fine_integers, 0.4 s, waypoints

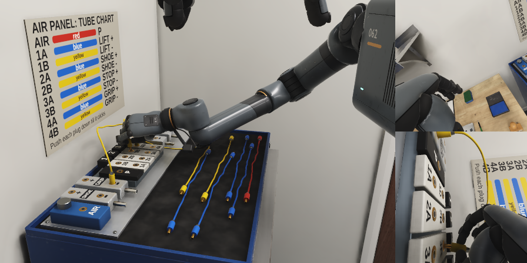R 675 -313 61, 59 -53 -61, 80 51 33, 1, tips 17 32 108, 25 55 109, 6 45 64, -14 43 57. L 421 332 441, 0 0 -100, -100 0 0, 96, tips 17 13 122, 29 -106 123, 6 -107 125, -18 -107 121. Base. Camera 460 652 453, 1 -94 -35, -100 -1 0
67513,-31272,6119,12227,18685,-1623,129,1744,3194,10760,2462,5455,10881,560,4490,6386,-1356,4298,5716,42106,33156,44130,-22214,22206,-49,9600,1685,1263,12196,2906,-10598,12349,560,-10690,12459,-1799,-10703,12099,0,0,0

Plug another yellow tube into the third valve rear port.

67181,-30662,5971,12298,18771,-1582,0,1909,3606,10670,2463,4977,10614,560,4496,6408,-1345,4308,5719,42100,33145,44155,-22219,22215,16,9600,1684,1263,12196,2906,-10597,12349,560,-10689,12459,-1799,-10703,12099,1,-1,-2
